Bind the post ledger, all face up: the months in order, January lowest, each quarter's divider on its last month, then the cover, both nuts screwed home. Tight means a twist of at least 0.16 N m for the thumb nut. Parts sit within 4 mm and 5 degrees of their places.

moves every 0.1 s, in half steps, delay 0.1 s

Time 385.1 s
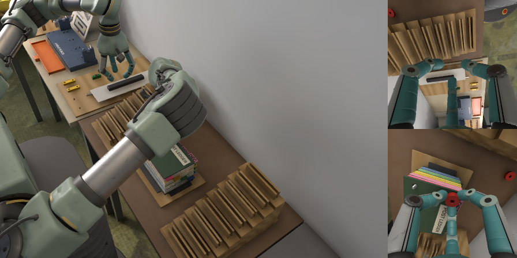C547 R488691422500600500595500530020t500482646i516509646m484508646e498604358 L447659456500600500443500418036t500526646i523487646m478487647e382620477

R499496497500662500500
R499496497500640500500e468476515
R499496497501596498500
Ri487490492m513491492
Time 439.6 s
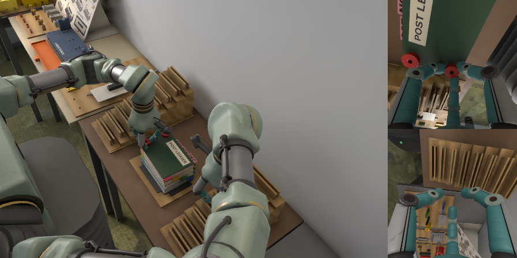C547 R524659346500600500597500522035t500475646i522513646m478513647e513598277 L473691412500600500488500401019t500517646i513487645m484495645e427657458

L498498499500528500500i490525489m521497491
L498498499501538498500
L498498499501544498500
L498498499501546498500
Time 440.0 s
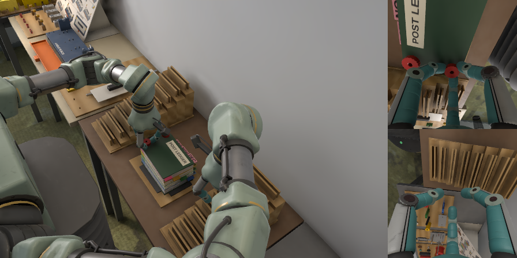C547 R524659346500600500597500522035t500475646i522513646m478513647e513598277 L473691412500600500476500403019t500517646i513487646m484493645e427658458

L497498496500544500500
L497498496500534500500
Lt499485492i489525488m522497490
L496498500t499486493i486518488m524498489
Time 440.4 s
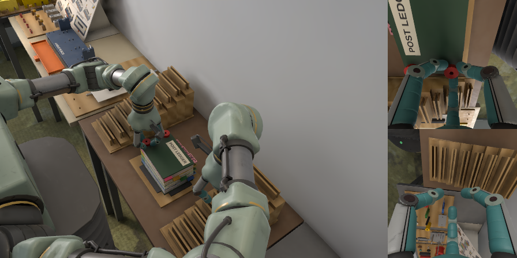C547 R524659346500600500597500522035t500475646i522513646m478513647e513598277 L473691412500600500457500410019t500516646i517493646m483493646e428662456

Lt499488494i484510490m525499489
Li489494498m522504489
Lt499494497i486492497m519506490
Lt500496498i491498497m514505493
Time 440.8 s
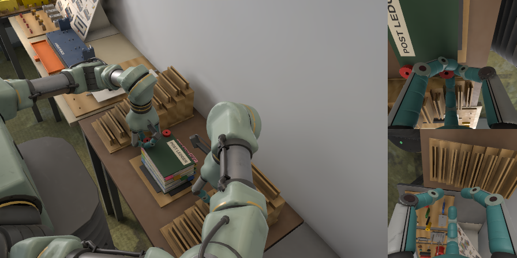C547 R524659346500600500597500522035t500475646i522513646m478513647e513598277 L472691412500600499454499411011t500509643i513508640m488488644e427663456

Lt500499499i496499499m505502498
Lt500501500i501500500m500499500
Lt500502500i502499500m499498500
Lt500502500i503497500m499497500
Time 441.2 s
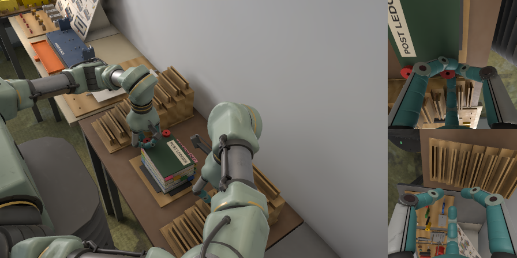C547 R524659346500600500597500522035t500475646i522513646m478513647e513598277 L473691412500600499454499411015t500512643i513510640m485489645e428663456

Lt500503499i503496500m499496499
Lt500510501i509488505m493496501
Lt500512501i510480506m490497501
Lt500512503i511479507m493499502
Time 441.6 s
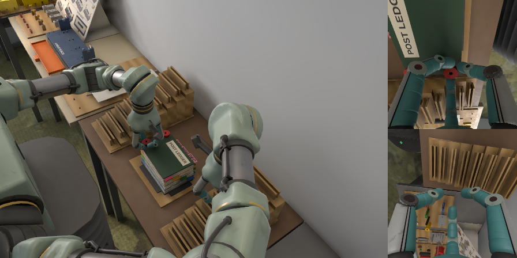C547 R525659346500600500597500522035t500475646i522513646m478513647e513598277 L473691412500600500454500411027t500520644i520503642m481485645e428663455

Lt500505502i504485504m498502501
Li500495502
Lt500499500i498497501
Lt500499500
Li498498500
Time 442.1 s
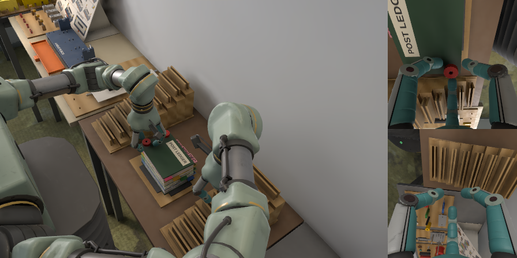C547 R524659346500600500597500522035t500475646i522513646m478513647e513598277 L473691412500600500454500411039t500527647i524487647m477486646e428663456

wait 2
L498500504500452500500t500498499i497501499m502501499e499480506
L501500503500404500500t500493498i491505497m509505497
L501500503500360500500t500487495i484509493m516509493
L502498501500342500500t500485494i481511491m519511491
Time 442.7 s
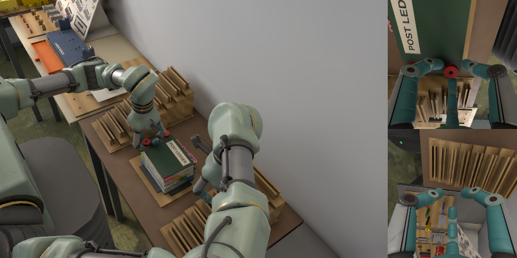C547 R524659346500600500597500522035t500475646i522513646m478513647e513598277 L473691412500600500469500405033t500525646i521488646m479488646e427661457

L500498500498336499500t500504502i504497502m495497503
L499496502498334499500t500507504i505495504m492497504e490444520
L497496501498334499500t500508504i506493504m490499504
L497498501500334500500m492500502e494446513
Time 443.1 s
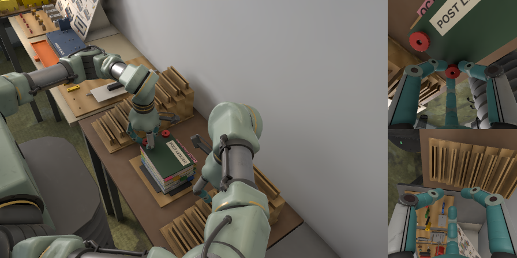C547 R524659347500600500597500522035t500475646i522513646m478513647e513598277 L474691413500600500550500413027t500522646i519490645m483487645e426652460

L497500501500332500500t500504501m494500501
L496502503500340500500i502497501m500500499
L496502503500380500500t500502500i500500499m503500499
Li499501499
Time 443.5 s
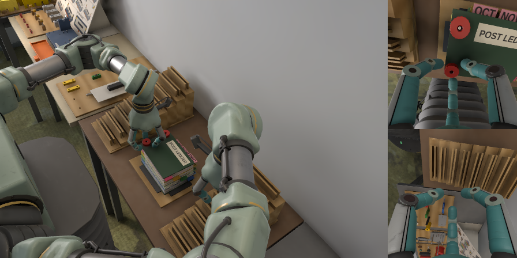C547 R524659346500600500597500522035t500475646i522513646m478513647e513598277 L474691412500600500598500482037t500526647i523486648m475487647e425642462

L497502501500470500500
Lt500500501
Lt500499500m501502500
hold
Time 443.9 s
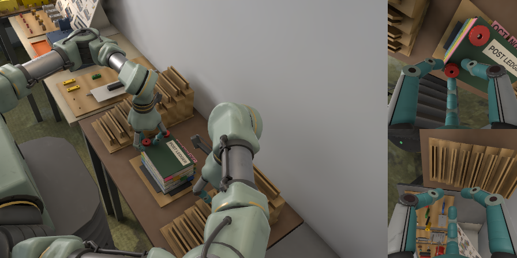C547 R524659346500600500597500522035t500475646i522513646m478513647e513598277 L474691412501600500599499513035t500526647i522487647m478486647e424639462

Lt500495500i496503500m500502500
L496500503502504501500t500494500i495503500
L496500503502506501500t500494500
L496502503500508500500t500493499i495503499
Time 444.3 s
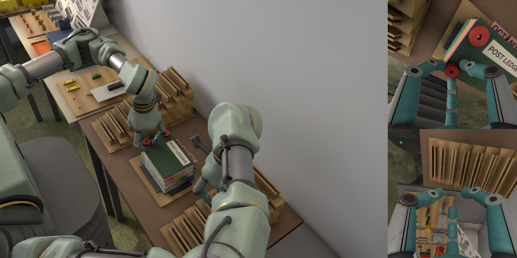C547 R524659346500600500597500522035t500475646i522513646m478513647e513598277 L474691412501600500599499513031t500522647i519489647m478486647e424639462

L497502501500510500500t500493499i495503499
L497502501500510500500i499500500
L496500500500512500500t500497499i495503498m506504498
L496502500501522503500t500491495i488508493m515509493
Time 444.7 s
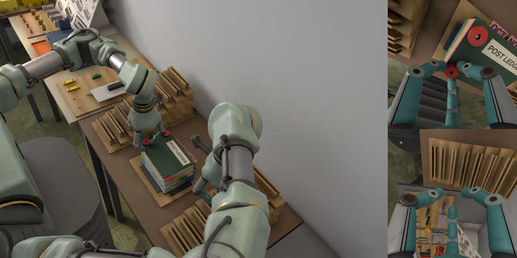C547 R524659346500600500597500522035t500475646i522513646m478513647e513598277 L474691413501600500600499510027t500517647i517490647m477486647e424639462

L496500500501536503500t500486492i480512488m522513488
L496500500500554500500t500484492i480512488m522514488
L496500498500566500500i482512489e505538494
L496498498500574500500t500485493
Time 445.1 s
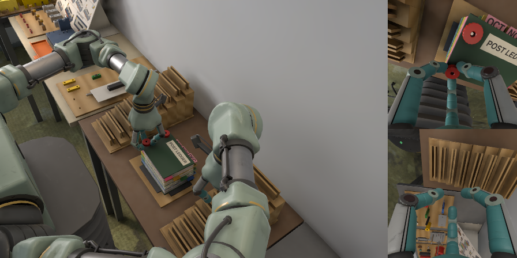C547 R524659347500600500597500522035t500475646i522513646m478513647e513598277 L474691413500600500600500492022t500516646i513490646m479487647e425641462

L497498496500576500500i485514490m522511489
L496498496500578500500
L496498496500576500500i490517491m525507488
L494498495500558500500
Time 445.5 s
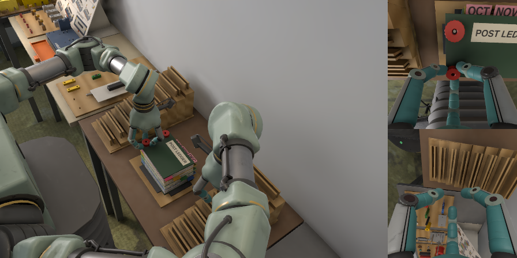C547 R524659347500600500597500522035t500475646i522513646m478513647e513598277 L474691413501600500590499456022t500516646i508487645m477492646e425646462

Li493520491m525504489
L496500498502518501500i492522490m524502490
Lt499485492i492524489m523501490
Lt499485492i492525489m518500492
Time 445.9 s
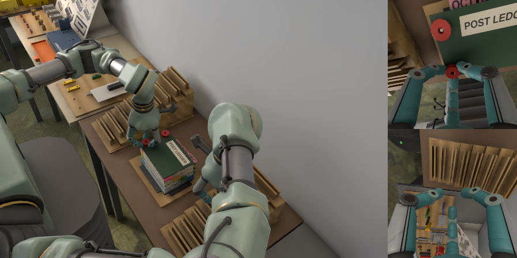C547 R524659346500600500597500522035t500475646i522513646m478513647e513598276 L474691413500600500579499439020t500517646i510486645m482493645e425648461

Lt499485492i493526489
L498498499500502500500t499488495i492519492m514501495
Lt500496498i497506498m505500498
L498496499t500501500i501500500m499500500
L497494501t500502500i502499500m498499500
L497488501t500503500i504499500m498498500
L496470504t500504500i504499500m497497500
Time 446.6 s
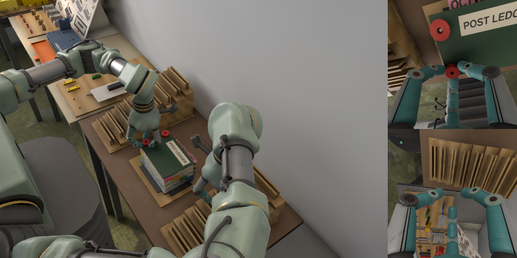C547 R524659346500600500597500522035t500475646i522513646m478513647e513598277 L474691412500600500579500438024t500519646i511484646m480492645e425648461

L490450511t500506500i509499500m496496500
L476428530i508502501m498497501
L462410555i507503501m500498501
L441400582
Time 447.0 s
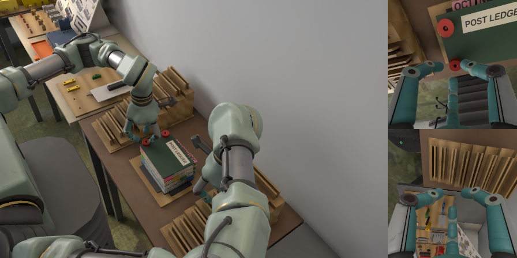C547 R524659346500600500597500522035t500475646i522513646m478513647e513598277 L472684415500600500578500438035t500525646i519485646m477488646e424643462

L429396603
L420398612i501501500
L420404612e383416542
L433420594e398424530
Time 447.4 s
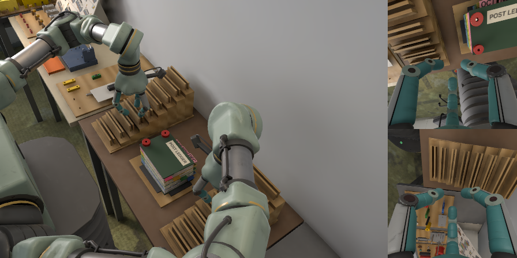C547 R524659347500600500597500522035t500475646i522513646m478513647e513598277 L462669430501600500578499438035t500526646i522487646m478488646e411631470

L449438571i501500500m500499500
L468462542502500501500
hold
hold
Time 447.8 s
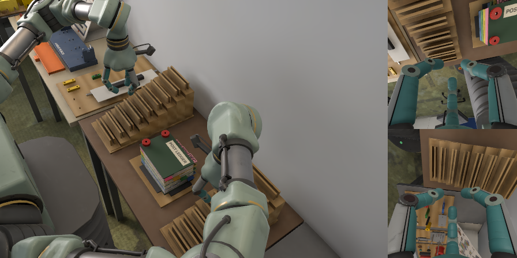C547 R524659347500600500597500522035t500475646i522513646m478513647e513598277 L455660441501600500578499438035t500526646i522487647m478487646e397621474

L497496501
hold
hold
hold
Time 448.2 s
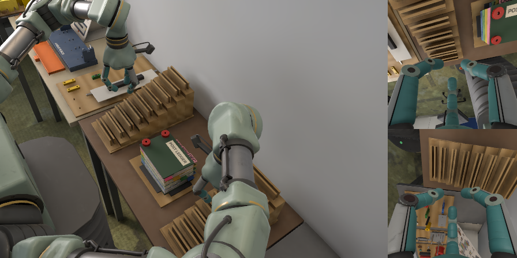C547 R524659347500600500597500522035t500475646i522513646m478513647e513598277 L455659441500600500578500438036t500526646i523487647m478487646e396620474

hold
hold
hold
hold
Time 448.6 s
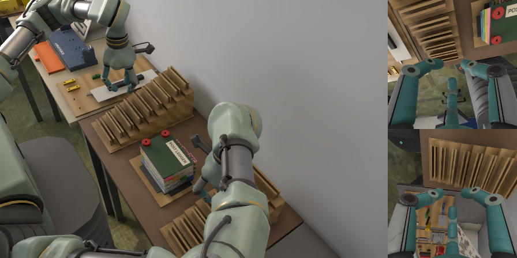C547 R524659347500600500597500522035t500475646i522513646m478513647e513598277 L455659441500600500578500438036t500526646i523487647m478487646e396620474

done
